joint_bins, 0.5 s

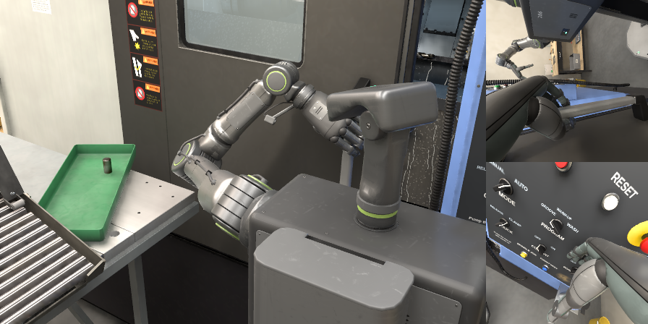R joints 49 126 135 121 -75 51, 338 -363 1290, 0 0 -100, 100 0 0, 114, tips 18 -13 147, 25 124 148, 5 125 149, -15 125 145, -33 123 122. L joints 47 58 128 114 -81 -69, 496 218 1177, 60 -45 -66, 60 80 1, 2, tips 20 -43 146, 25 -69 147, 5 -56 145, -15 -67 145, -33 -69 130. Torso joints 671. Camera -669 -224 1754, 75 49 -45, 55 -84 0

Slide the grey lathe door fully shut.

127 131 128 129 131 127 255 128 128 128 128 128 128 128 128 128 128 128 128 128 128 128 143 91 137 102 106 158 1 128 128 128 128 128 128 128 128 128 128 128 128 128 128 128 128
